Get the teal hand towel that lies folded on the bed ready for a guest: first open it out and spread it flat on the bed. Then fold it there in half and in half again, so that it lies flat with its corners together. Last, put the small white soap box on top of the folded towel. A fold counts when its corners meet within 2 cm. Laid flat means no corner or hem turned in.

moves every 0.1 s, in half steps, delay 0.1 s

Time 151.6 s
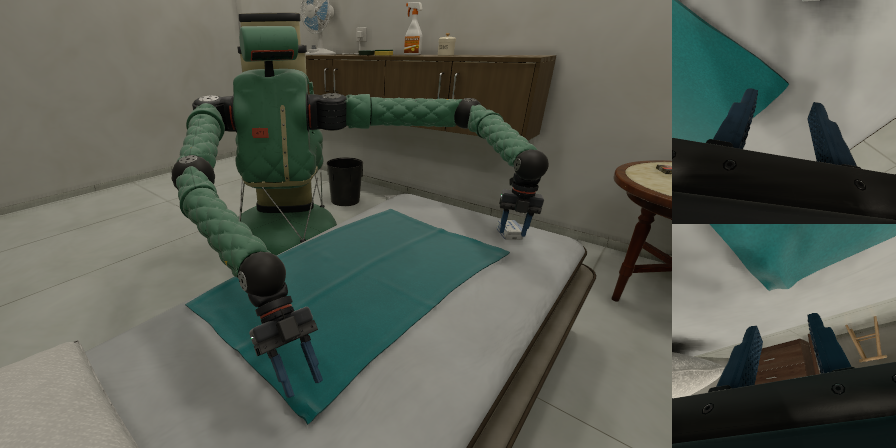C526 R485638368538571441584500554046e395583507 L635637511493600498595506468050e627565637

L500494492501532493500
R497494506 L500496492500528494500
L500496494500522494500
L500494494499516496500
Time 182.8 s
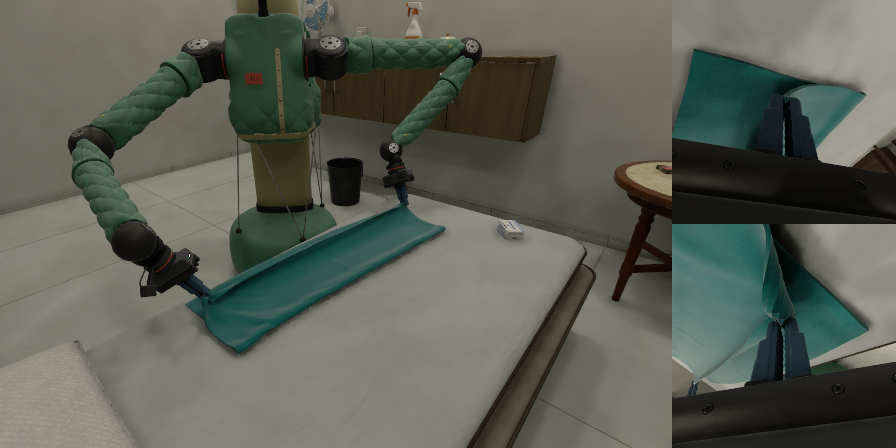C526 R416641442549584525415552490005e315566526 L562643581523587457574455449004e626512661

R475518520494488494500 L480516523499500499500
R477514514494492494500 L483512517
R484512513496492496500 L487508513
R489508511497494497500 L490506510
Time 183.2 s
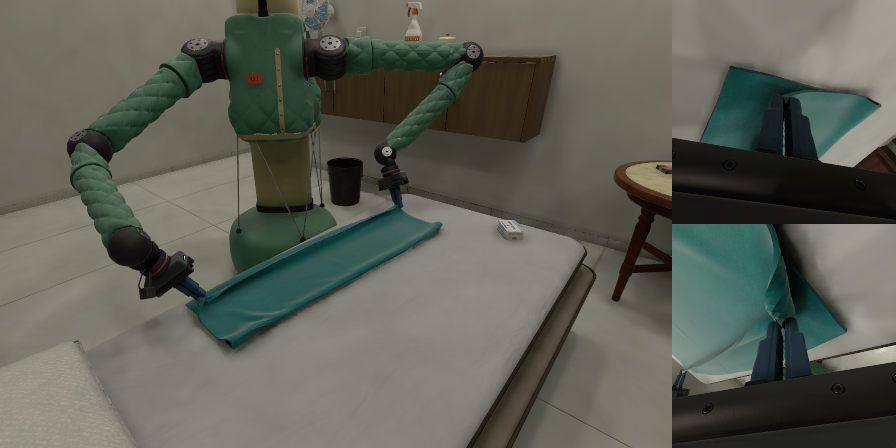C526 R412645446550582526419556482005e311569530 L558646584523587456573455450004e627516656

R493502504 L493502507
L497498503
hold
hold
R499496504 L501496504
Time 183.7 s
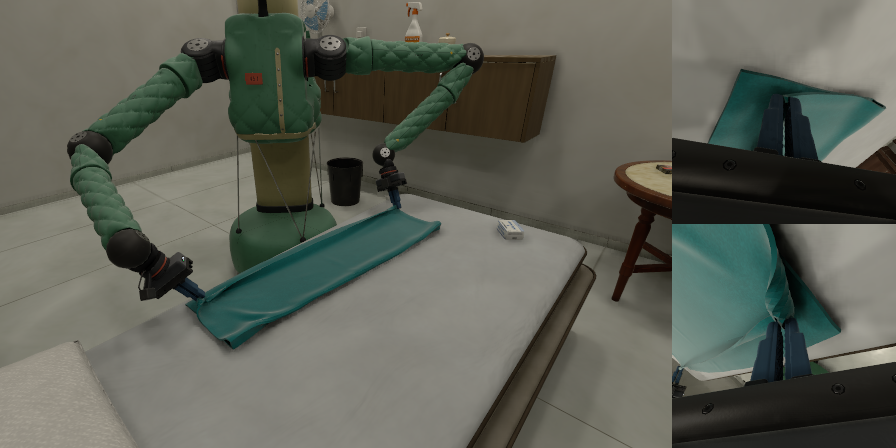C526 R410647448551582527420557479005e310570531 L557647586523587456573455449004e627517654

R500496508 L500496506
R500496511 L500496508
R500496508 L501496507
R500496506 L501496504499500499500
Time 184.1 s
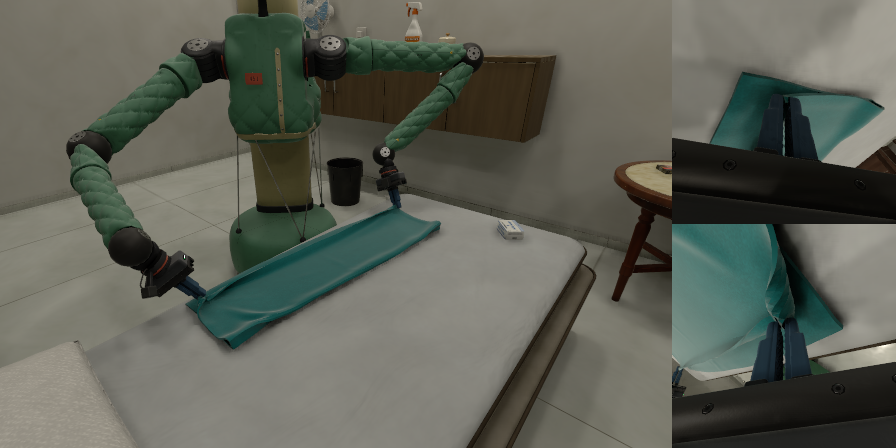C526 R411647449551582527420556479005e309570532 L557647587523587456573455450004e627517655

R500496503
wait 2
R499496501500498500540 L499496501500498500540
R499498501500498500540 L499496501500498500540
R500498500499500499540 L500498503500500497540
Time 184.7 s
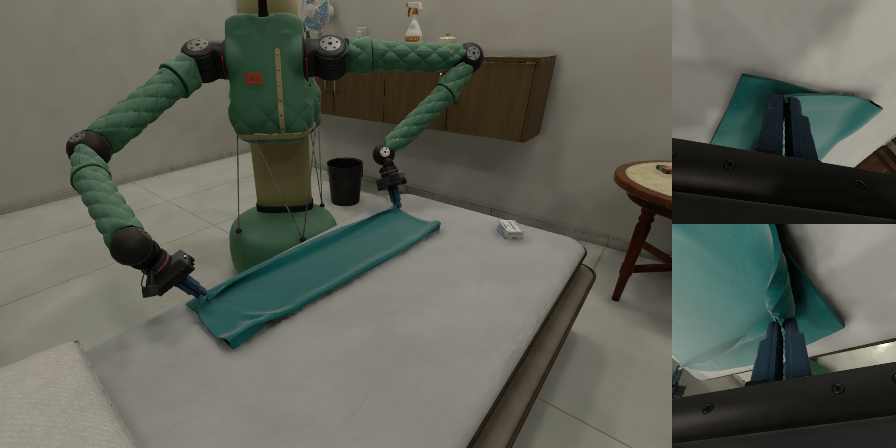C526 R411646450551582527420556479005e309570532 L557647587524587456574454450004e627517655

R500496500499500499540 L500498503500500497540
R499496501500500500519 L499496501500500500540
L499496501500500500540
L500496500500500500519
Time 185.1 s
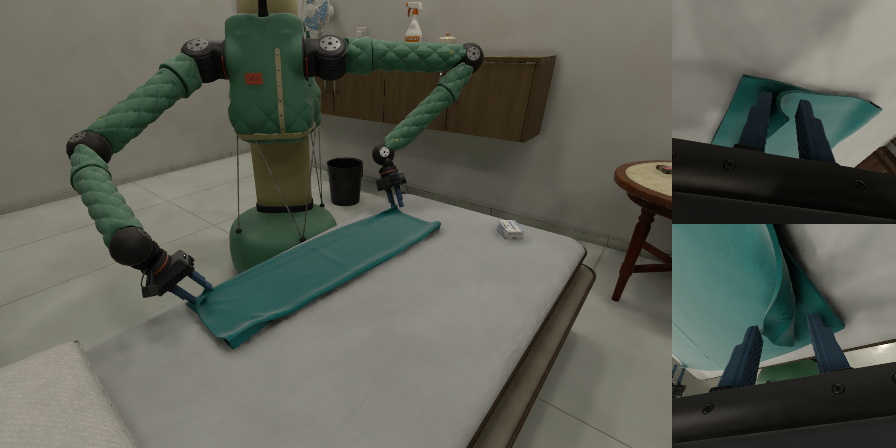C526 R411646450551582527420557479045e309570532 L557647587525586456573454450025e627517655

hold
hold
L499498501
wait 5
L499498501
hold
hold
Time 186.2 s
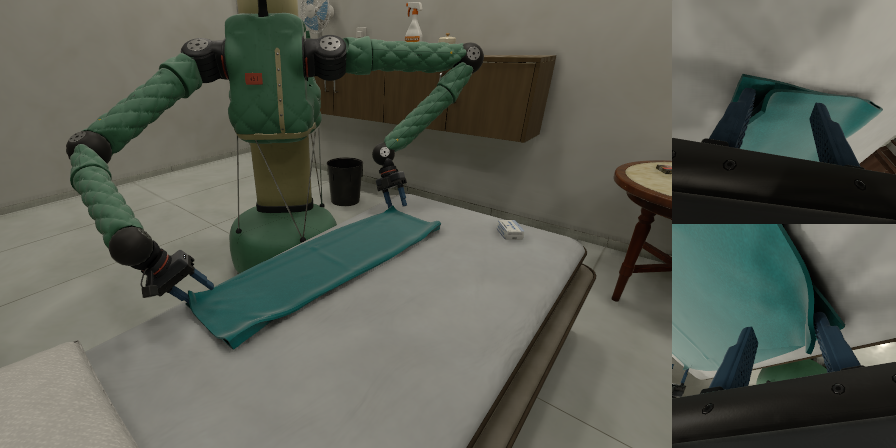C526 R411646450551582527420557479055e309570532 L557647587524587456573454450055e627517655

hold
R494498497 L500498506
R492498494 L501498513
R486496492 L506496520
R480492489 L508494525
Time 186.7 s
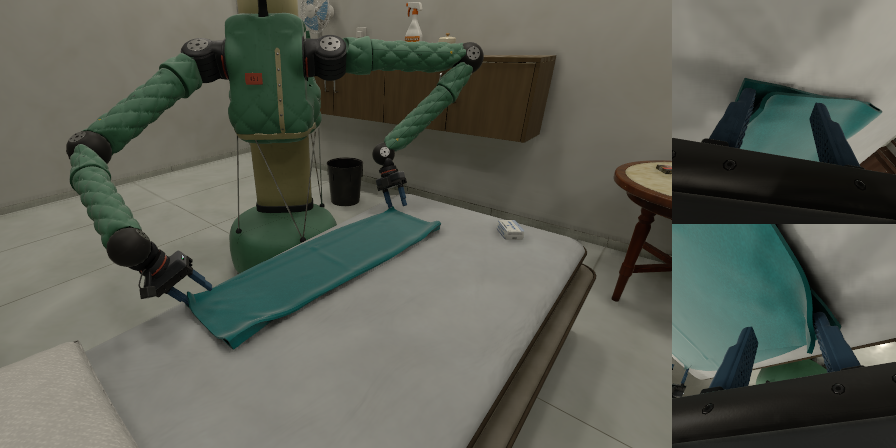C526 R410646449551582527420557479055e309570532 L557647589524587456573454450055e627516656

R476490484 L508490525
R476486482500502503500e506490492 L508486525501500501500
R486484483500506508500e507482487 L503484517506498508500
R496480484499512513500e507478484 L499482510511496514500e496478535
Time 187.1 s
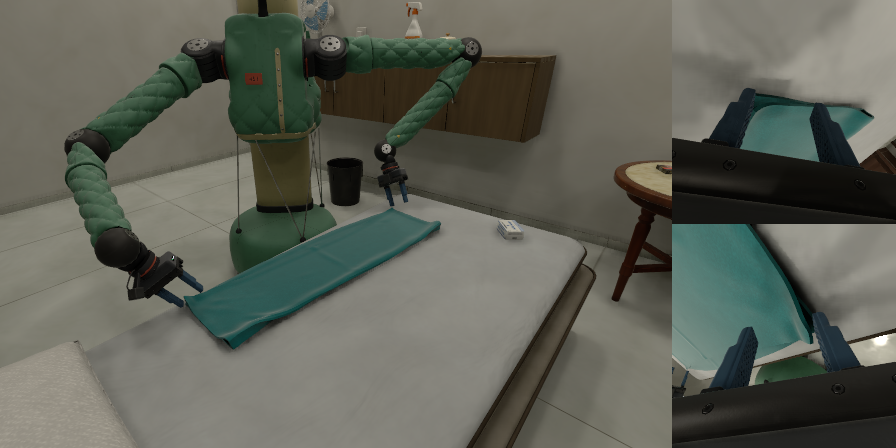C526 R405645445550583526419555480055e308569532 L559645594523587457574456450055e626512661

R500476489500516517500 L497476503514494514500
R500468492499514518500 L496470499514494514500
R501468493500514517500 L494466497513496516500
R504468496500514514500 L494466497513496516500
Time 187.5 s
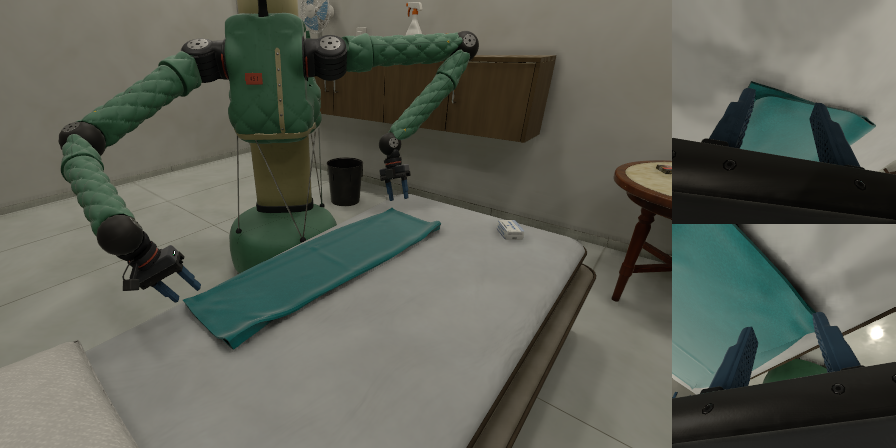C526 R405640442542588521411545489055e308563529 L559640594515593467580469449055e625506669

R504468496499510513500 L497468497510496513500
R503472497500508511500 L499472496507496510500
R504478501500506508500 L499478496507496507500
R504484501500504506500 L497482494504498504500
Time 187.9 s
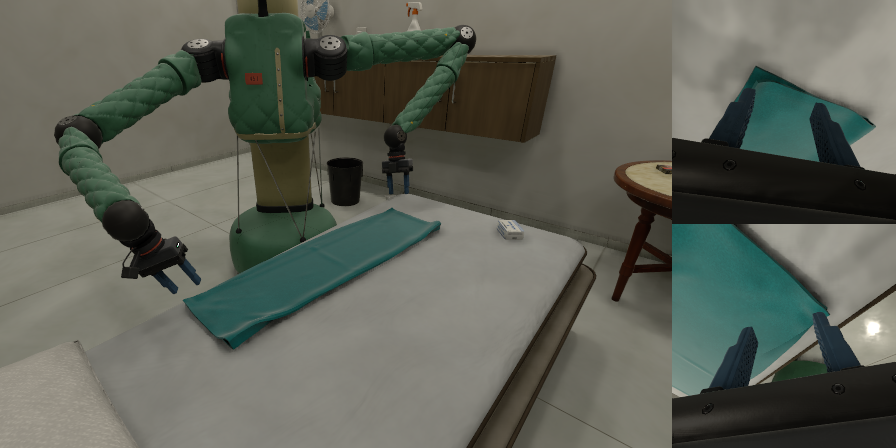C526 R406634441535592518407536496055e308558527 L558634593507596474584481450055e623501674

hold
R500494500500502500500
R499496501 L499498501500500500500
hold
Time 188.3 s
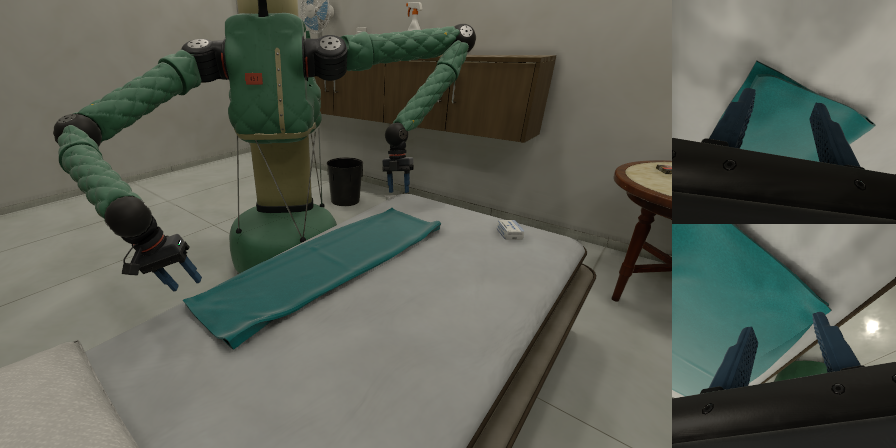C526 R406632441534593517406534498055e308557526 L558633593506597476585482450055e623500675

hold
hold
R501496504501504501540 L497496497501498501540
R506496508500508503540 L494496494501494501540
R511498511501512504540 L492496489501492501540
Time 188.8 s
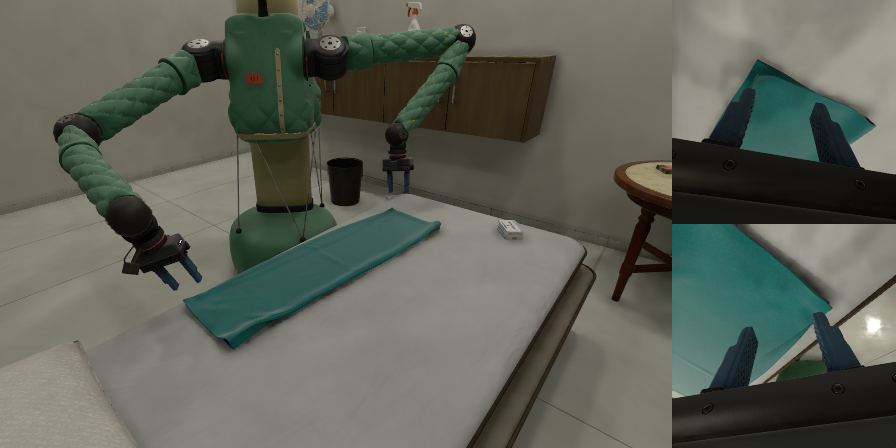C526 R407632442533593517406534500055e308557526 L558633592505597476585483451055e623500675

R514498514503518506540e506496494 L490496484501490501540
R517496517503524506533 L487498479503486503533
R520496520503526508500 L482498473503484503500
R521498521504530510500 L479496470503482503500
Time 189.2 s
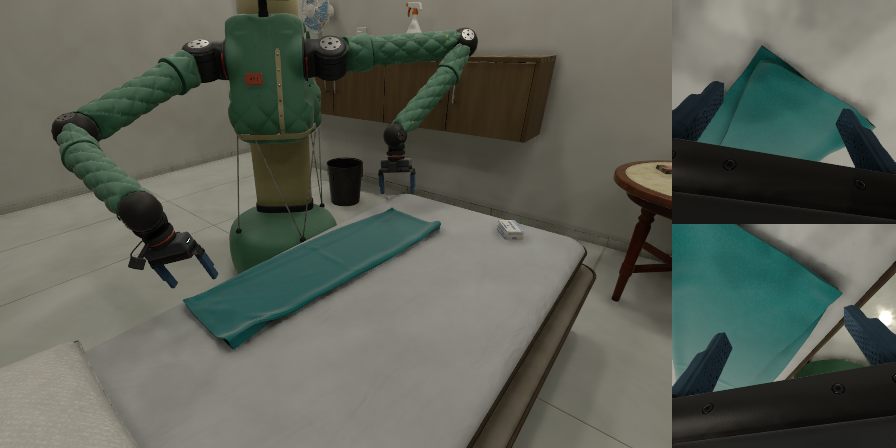C526 R410632445532594515405530512111e307555526 L556633589505597478589485457110e624504671

R524498524506532508500 L477498469503482503500
R525500525504534510500 L476498467504480504500
R528500525504534510500 L479498467504480504500
R528498525504532510500e514496492 L479500470504480504500
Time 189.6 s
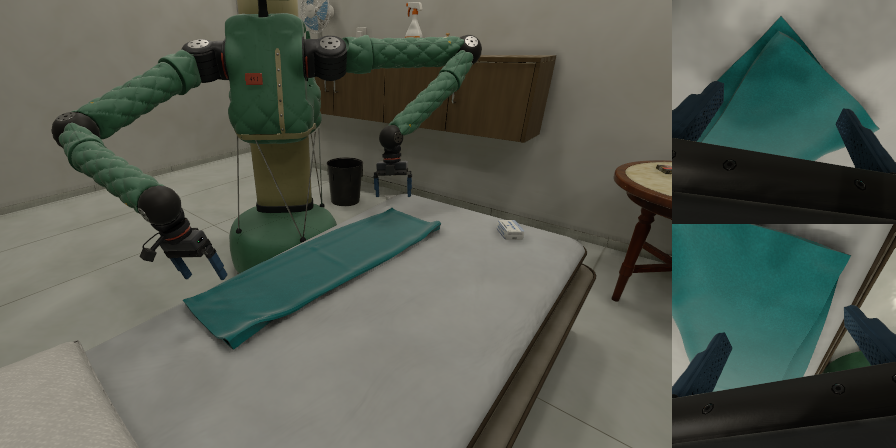C526 R416633450527596510410521538111e307555526 L550633581506598482595489472110e626510662

R525498525504532510500e514494492 L477500472501480504500
R525498525506532508500 L477500472501480504500
R524500527506534508500 L477500472504480504500
R524500527504534510500 L476500473504480504500
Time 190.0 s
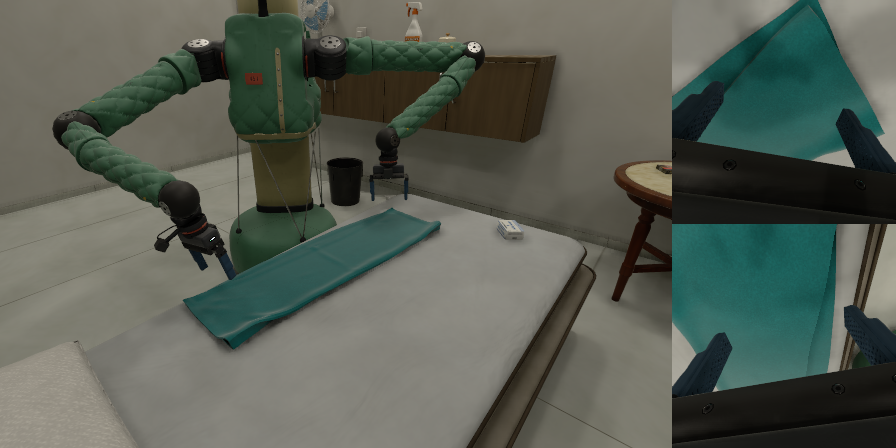C526 R422633455522597508422513561111e309554525 L546634574505599485599493487110e627515653

R523500523504532510500 L476498473504482504500
R524498527504532510500 L475498472504482504500
R523500528504532510500 L473498473503480503500
R523500528504532510500 L475498475503480503500
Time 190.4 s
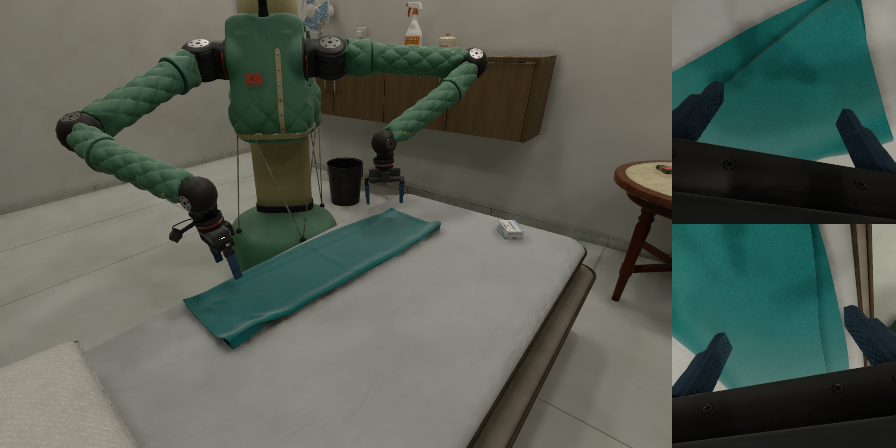C526 R427634461516599506439505579111e312555523 L541634568503599489600497501110e627521643

R524498530506532508500e525502489 L476500476503480503500
R525500528504534507500 L475500475503482503500
R527500527501534504500 L472500472501482501500
R530502530500532503500 L472500472501484501500
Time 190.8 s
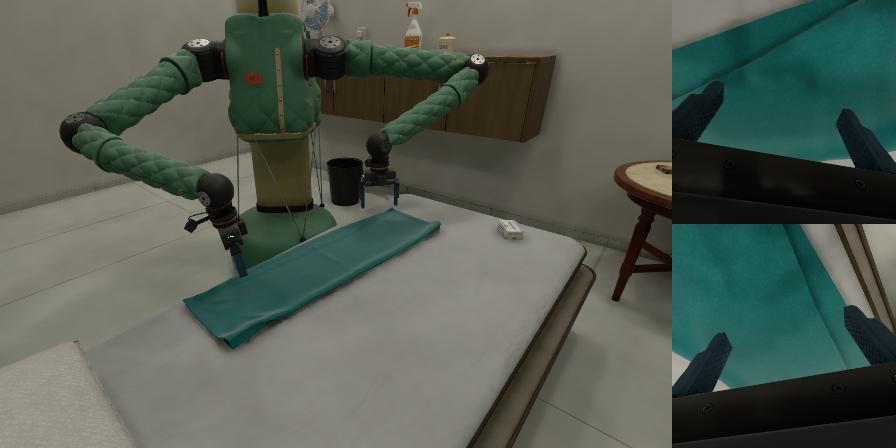C526 R433634467512599505461500592111e316555522 L535635562503600492599499516110e626526634

R531500531500532503500 L472500475501484501500e490518445
R531500531501532504500 L472502475501484501500e490520448
R530502530501532504500 L469500472501484501500e489522446
R530504530500530503500 L469502475501484501500
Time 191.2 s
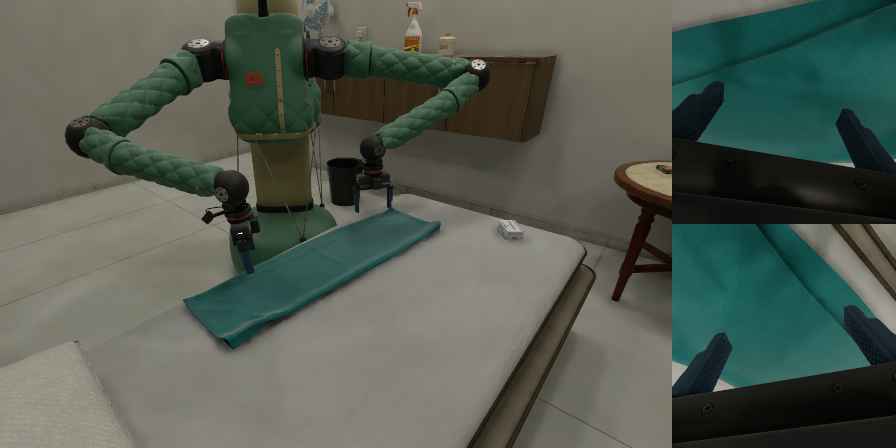C526 R439635473510599503484498599111e319558521 L529635556502600494596499528110e625530624

R530502530500530503500 L467502473501484501500
R527502530500530503500 L467506476501484501500
R527504530500530503500 L467506476501484501500
R528506528501530504500e531514494 L467506476501486501500
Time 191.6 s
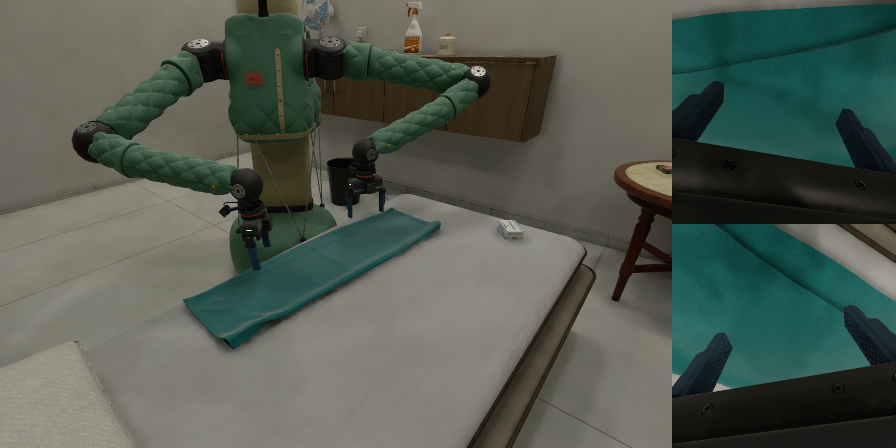C526 R446637479508600501507498600111e324561521 L522637550502600495592500540110e622535613

R530508530501532504500 L466506475501484501500
R527508527500532503500 L470506476501482501500
R525508528500534503500 L472506477501484501500
R527508527501534504500 L473506479503484500500
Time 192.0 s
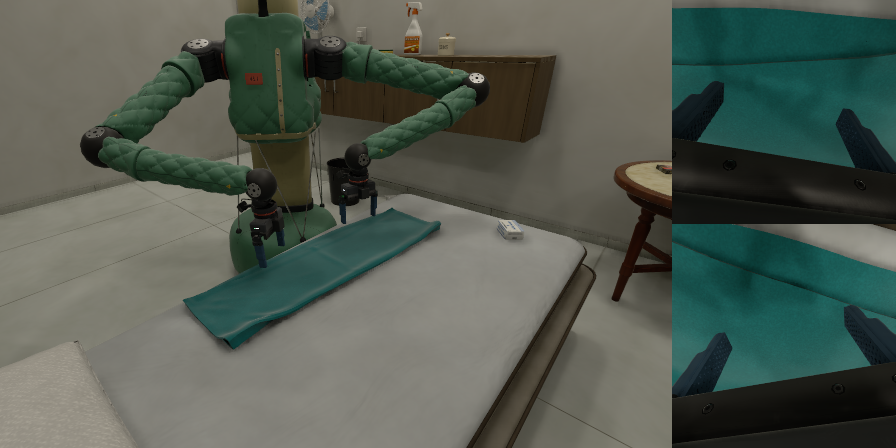C526 R452639485505600500532498595111e329565520 L515639545501600497586500551110e618540604

R524510524501534504500 L476508482501482499500
R520512523500534503500 L477510483500482500500
R513512518499534504500 L482512487501482501500
R508512514500534506500e523520503 L487512493501482501500
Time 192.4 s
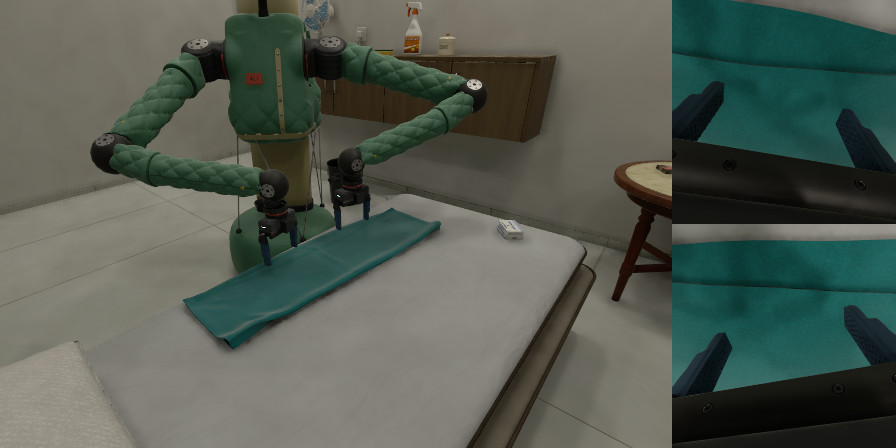C526 R457642490502600500555499583111e334570521 L511642541502600499578500562110e615544597

R507516510501532504500e521516501 L492516497501484501500
R504522507501522501500 L496522499501488501500
R501526504500512500500 L497528500
R500524503 L497528500
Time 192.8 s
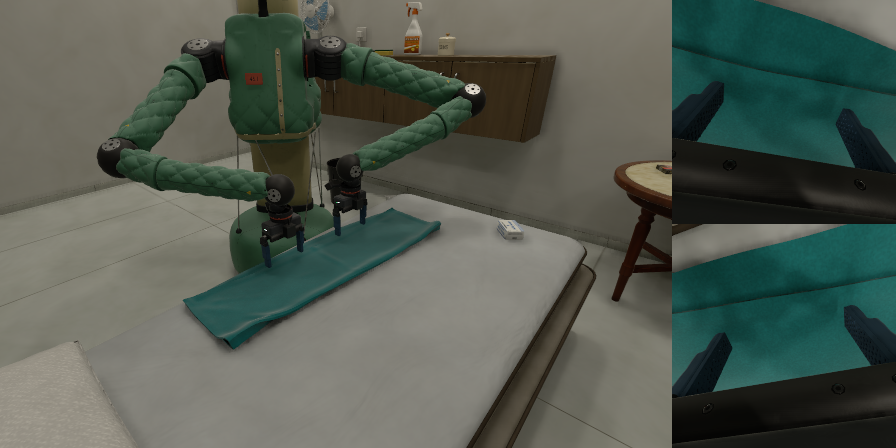C526 R458646492499600500571500570111e337573522 L509646540501600500571499570110e613547595

R501522501 L499522499e493510490
R500516500 L500516497e494504489
R499510501 L499510499
R499504501 L500504500
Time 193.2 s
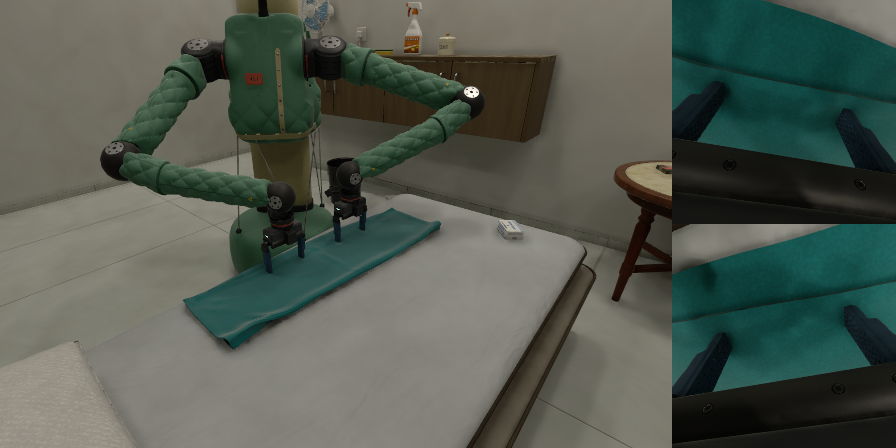C526 R459651492499600500572500570111e338576523 L509651539500600500572500570110e612549593

L500500500
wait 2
R497498503 L497500503
R494498506 L494500506
R492498508 L490500510
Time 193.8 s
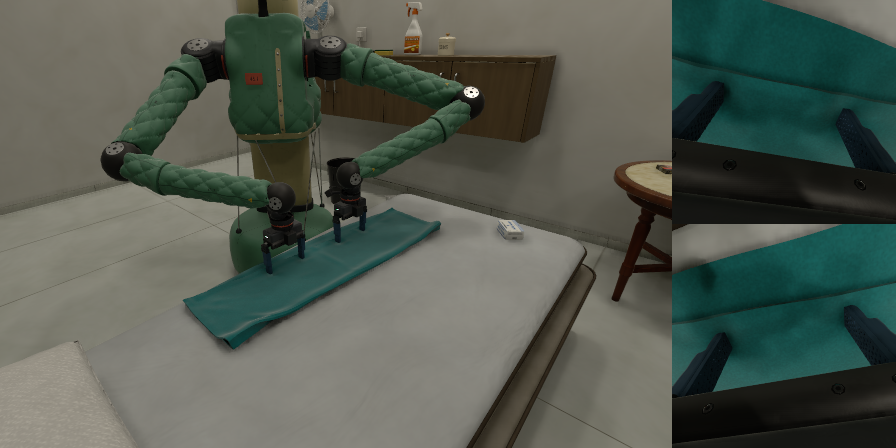C526 R459651492500600500572500570111e338576523 L509652539500600500572500570110e612549593

R490500510 L487500516
R487500513 L484498518
R486498514 L483498520500500500500
R487498516 L483500517
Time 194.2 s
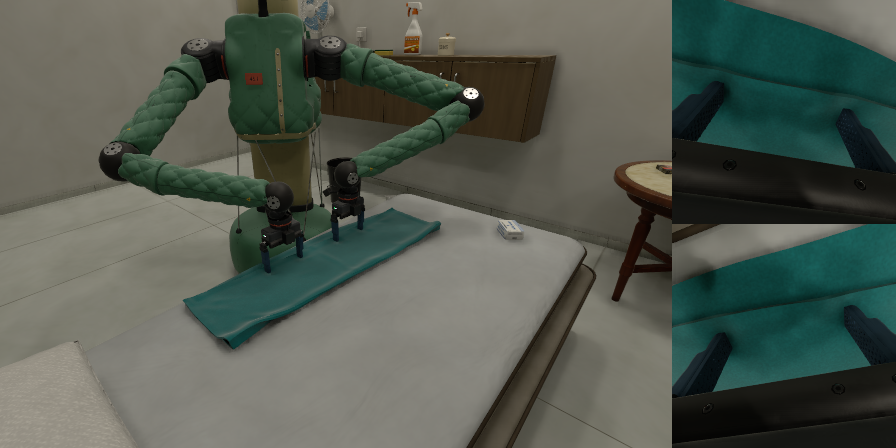C526 R457652494500600500572500570111e336576524 L507652542501600500571500570110e611550593

R487500516 L483500517
R486500514 L483500517
R486500514 L483500517
R487500513 L486502517
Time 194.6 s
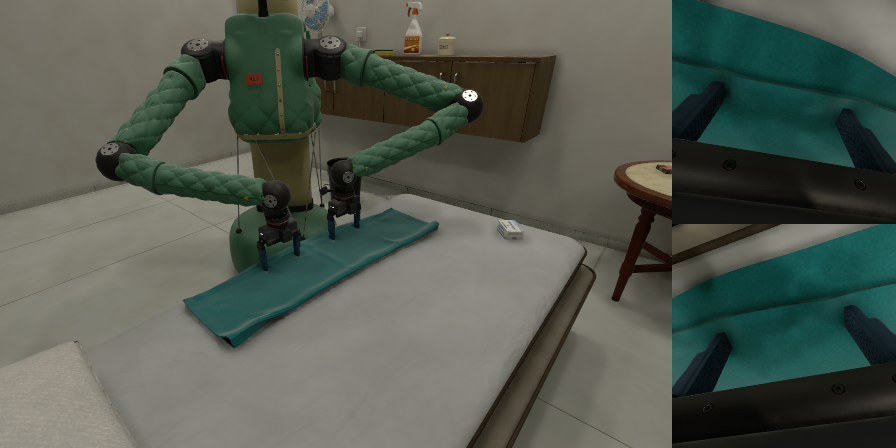C526 R454651497500600500572500570111e333577525 L504652545501600499571500570110e611552593

R489500511 L487502516
R490500510 L489502514
R492500508 L490502513
hold
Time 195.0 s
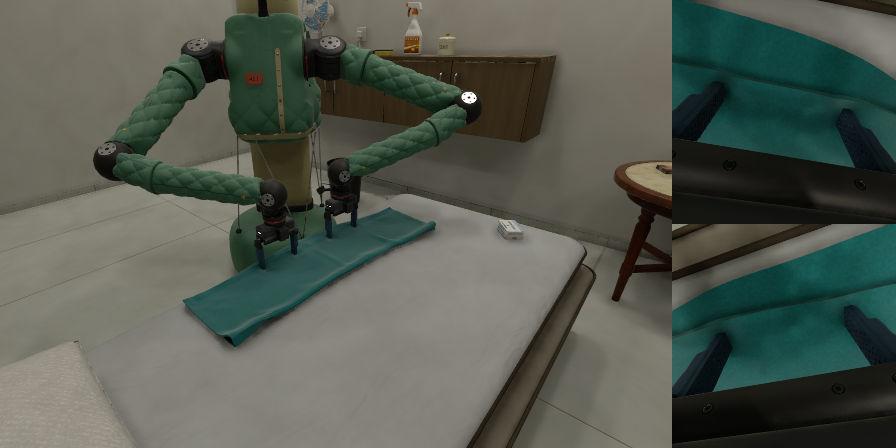C526 R452652499500600500572500570111e331577526 L501652547501600499571500570110e610553592

hold
hold
R497490503 L499492504
R496478501 L499480504
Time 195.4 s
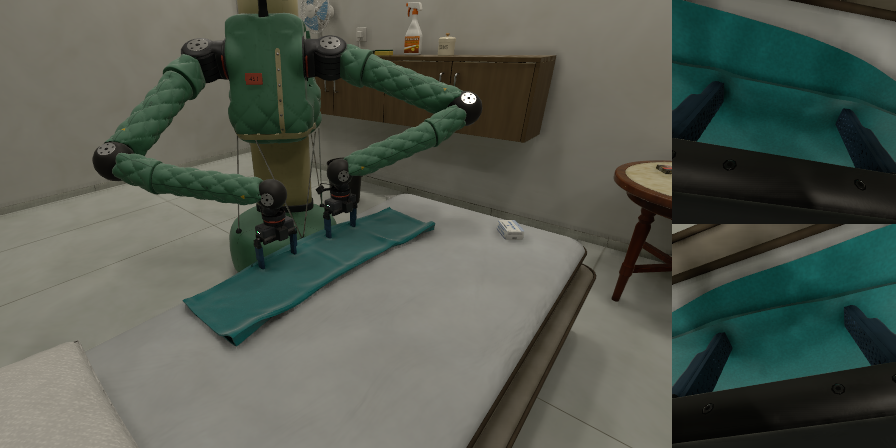C526 R452651499500600500572500570111e330577526 L501652548501600499571500570110e610553592

R493462496 L503464506
R492452492 L506456506e508476503
R496466496 L503470503
hold
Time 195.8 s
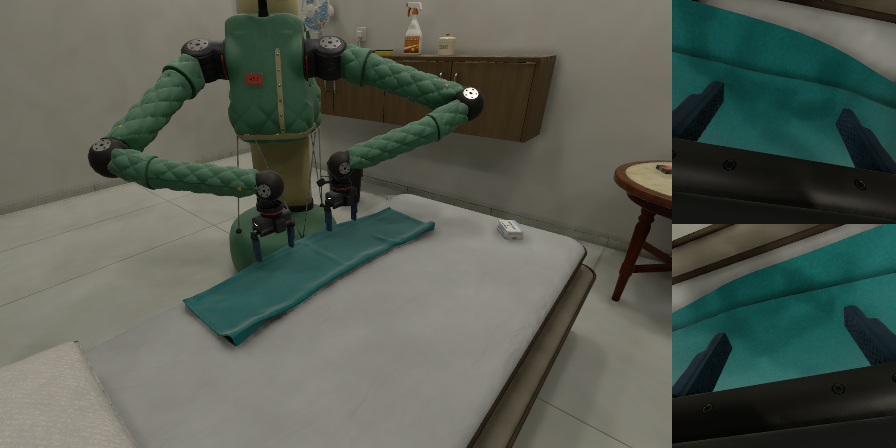C526 R450644498500600500572500570111e328574525 L502645549500600500571500570110e611550593

R499498501
hold
R496496499500500500460 L501494504500500500460
R482486484500500500460 L516484516500500500460
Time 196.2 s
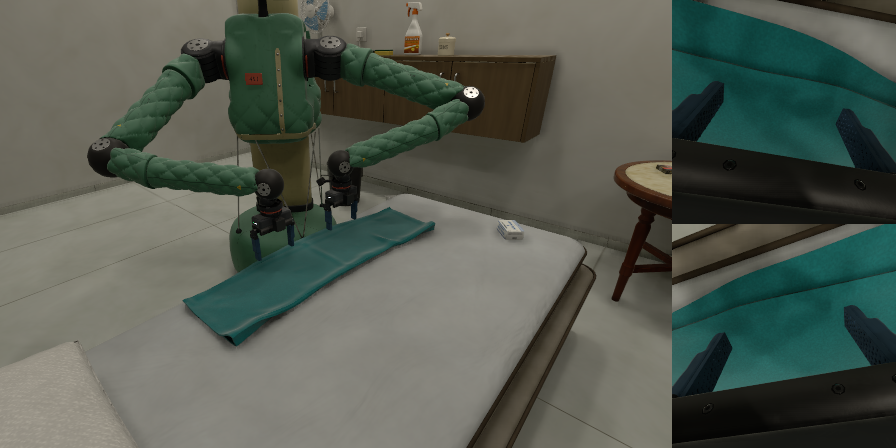C526 R450643498500600500572500570111e328574525 L502644548500600500571500570110e612549593

R466476469500500500460e480478497 L530474527500500500460
R459478459500500500460e476476499 L538476535500500500460
R458484458500500500473e477482500 L540482537500500500475
R458486458 L541486538
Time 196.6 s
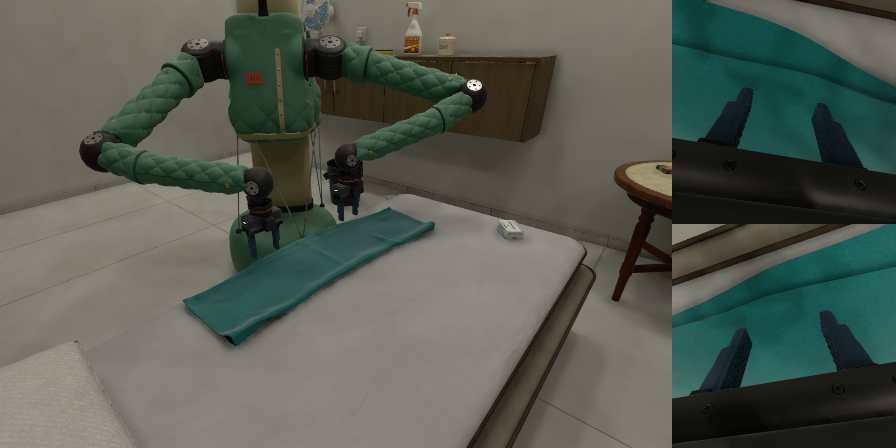C526 R443640491499600500572500570057e324569524 L508640554500600500571500570052e616545601

R458486455 L544486538
R458488455 L545490540
R458490455 L545494540
R456492453 L545494540
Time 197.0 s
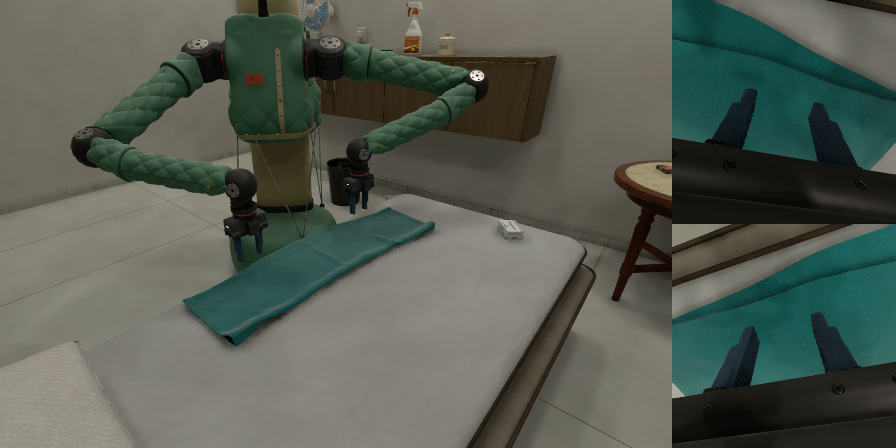C526 R434638481499600500572500570052e318566525 L518638563500600500571500570052e621538614

R456494453 L544494538
R456498453 L544496538500502500500
R458500455499498499500 L544498538500506500500
R456502453499496499500e492488500 L544500541501506499500
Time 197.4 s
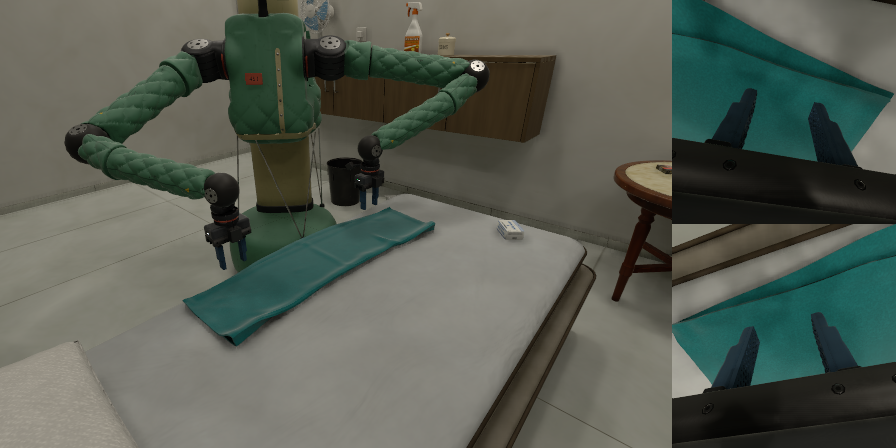C526 R426637472499600501572500570052e314564526 L527638570500600500572500570052e625531629

R455504452499496501500 L545504542500506497500
R458504452499496501500 L544506538499506499500
R458504452500496500500 L544506538500506500500
R456504453500496500500 L542506537500506500500
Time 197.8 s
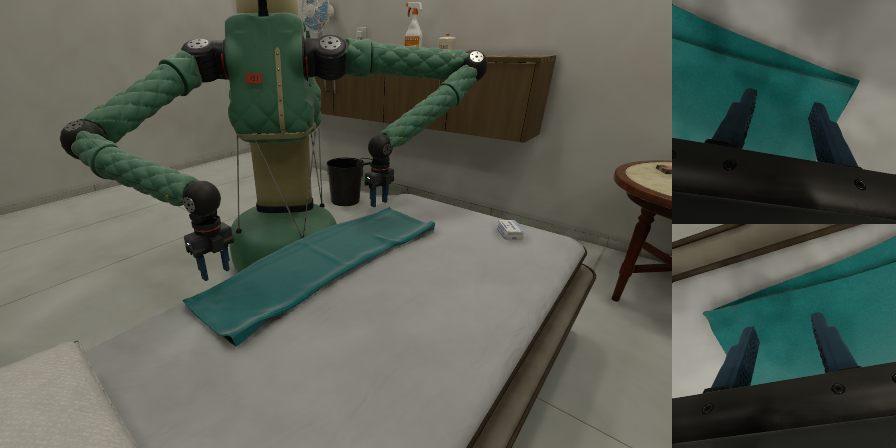C526 R416639460499600500569500572052e311561527 L538639580501600500576500565052e627523641

R456508453 L541510535500506500500
R460510460499498499500 L538512533500506500500
R465510465499496499500 L534512528500504500500
R469508472 L525508523500504500500
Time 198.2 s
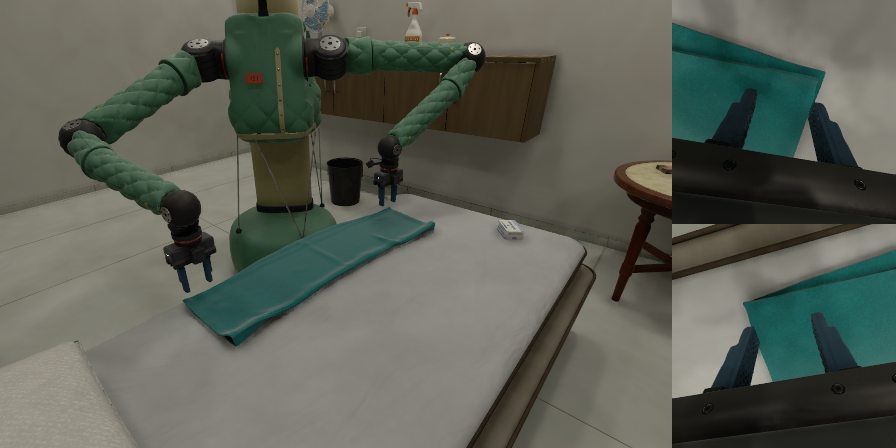C526 R407641450500600500567500574052e310561527 L547642587500600500578500562052e627516651

R479506482 L517502514
R489504492 L508500508
hold
hold
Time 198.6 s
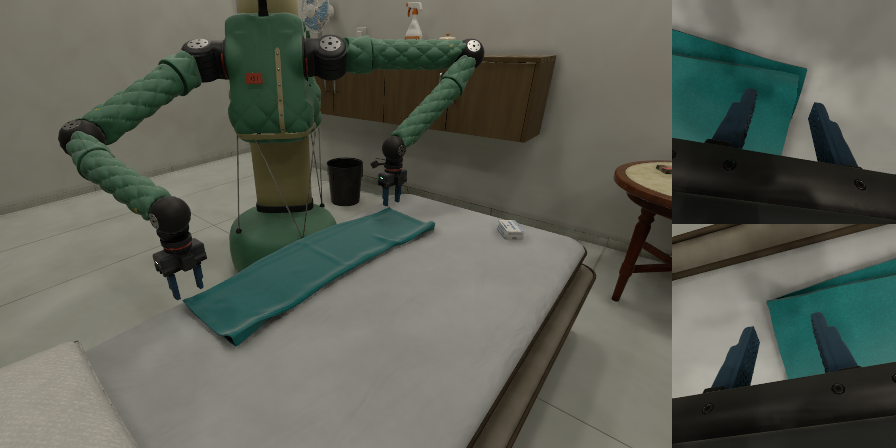C526 R403643447500600500567500574052e309561527 L550643590500600500579500561052e627513655

hold
R499496501
hold
R500502503 L497500503
R503508503501500499500 L497504506499500501500
R503514503506500497500 L496512507496500504500
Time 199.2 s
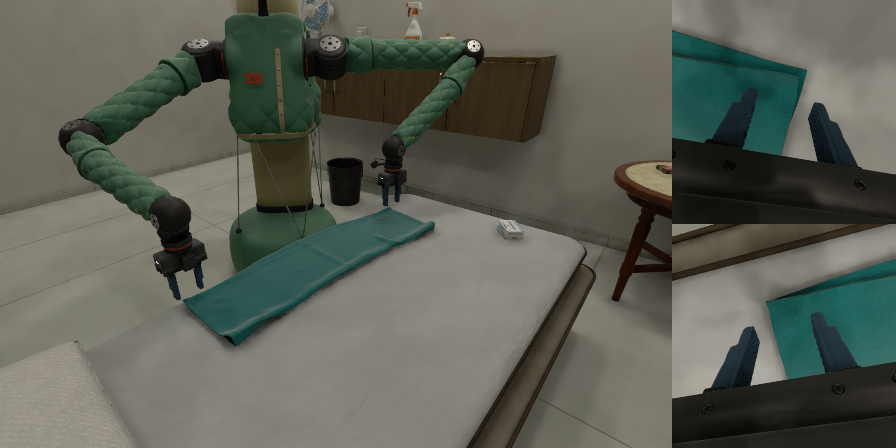C526 R403643447500600500567500574052e309561527 L550644590500600500579500561052e627513655

R501518504506500494500e513510496 L496516507494500506500
R500522506506500494500 L496520507494500506500
R499522504504500496500 L497520506496500504500
R503522503 L499520501
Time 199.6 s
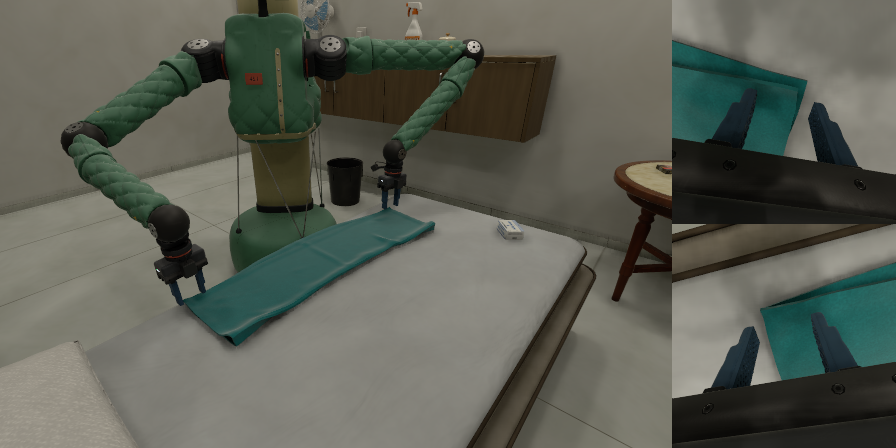C526 R404648448503600505567494574052e310563527 L549648591496600496579506561052e627514655

R503518500 L497518500499500501500
R500512500 L497514500
R499508501 L499510501
R500504500
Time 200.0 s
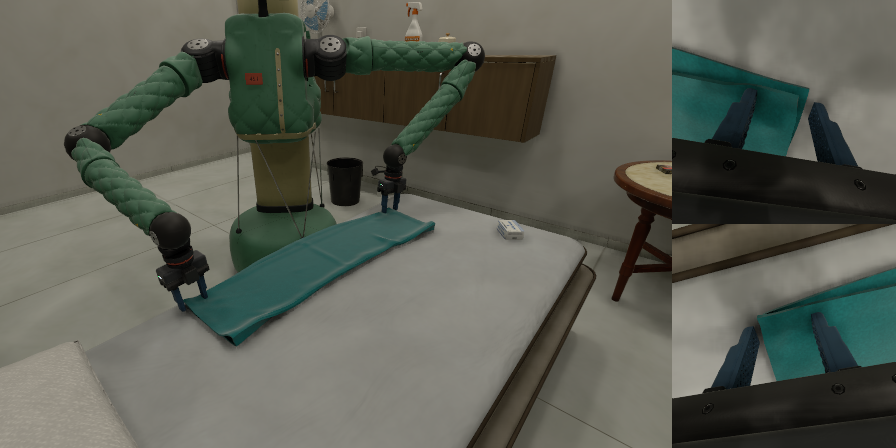C526 R404652448504600505567494574053e312565528 L549652591495600495579507561052e627516653

hold
hold
R499500501500500500497 L499500501501500499497
hold
L499500501500500500497
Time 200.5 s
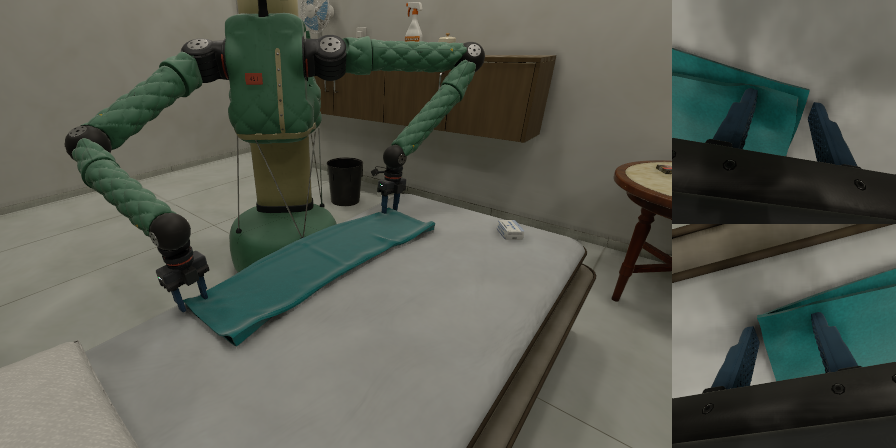C526 R404652448504600505567493574053e312565528 L549652591495600495579507561049e627516653

R499500501500500500497 L501500501500502500497
L501500501
R499500501499500501497 L501500501501500499497
hold
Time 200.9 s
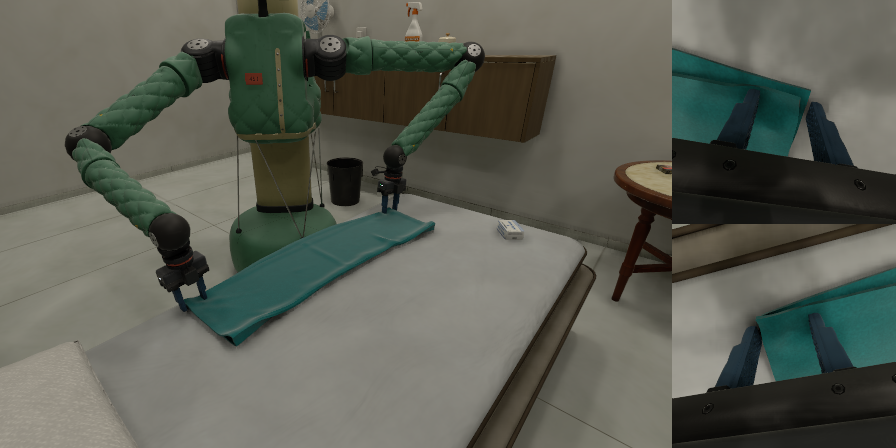C526 R404652448504600506567493574048e312566528 L549652591494600495579507560047e627516653

R497500500499500501497 L500500503501500499497
hold
R497500500500500500497 L501500501501500499497
hold
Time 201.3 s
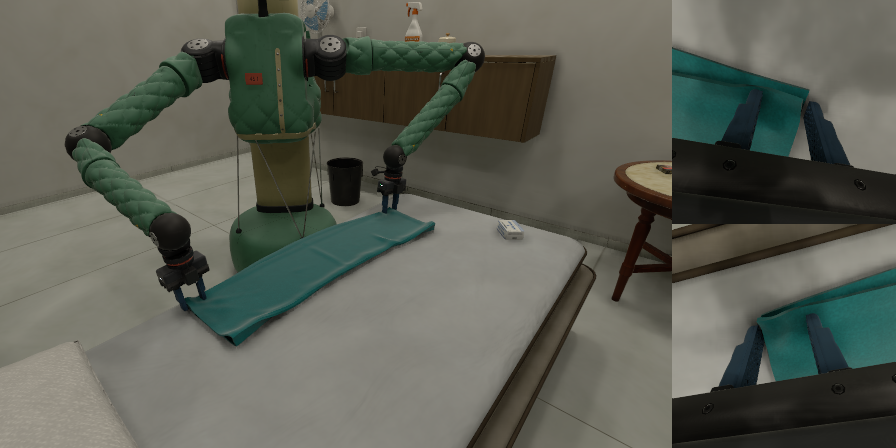C526 R404652448504600506567493574041e312565528 L549652591494600495579507560040e627516653

R500500500499500501497 L501500501501500499497
hold
R497500500497500500497 L503500503500498497497
hold
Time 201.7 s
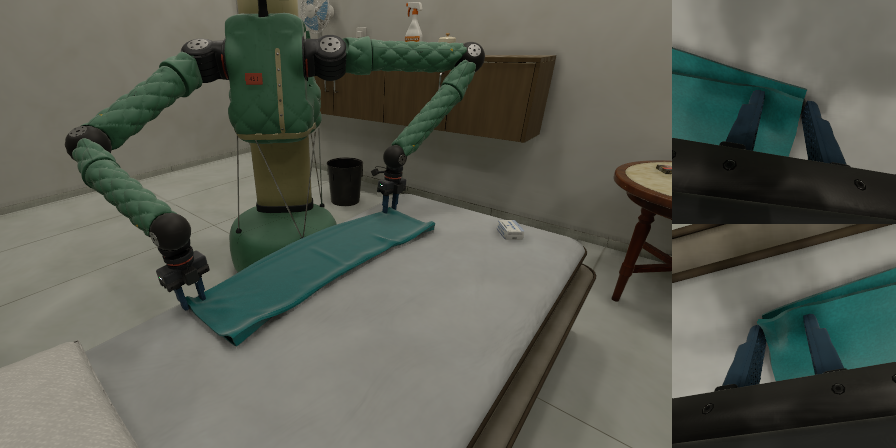C526 R404652448504600506567493574039e312565528 L549652591494600496579507560038e627516653

R497502500500500500497 L500500503501500499497
hold
R499500501499500501497 L501500501500500500497
hold
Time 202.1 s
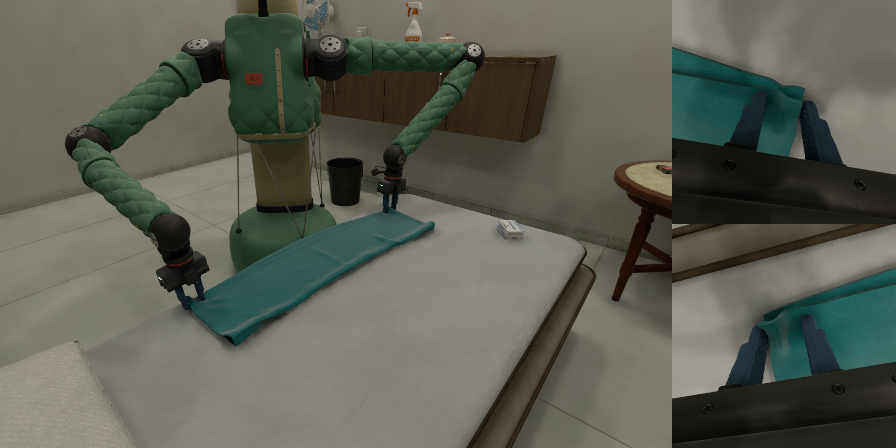C526 R404652448504600506566493574033e312566528 L549652591494600496579507561032e627516653

R497502500499500501497 L501500504501500499497
hold
R497500500500500500497 L503500503500500497497
hold
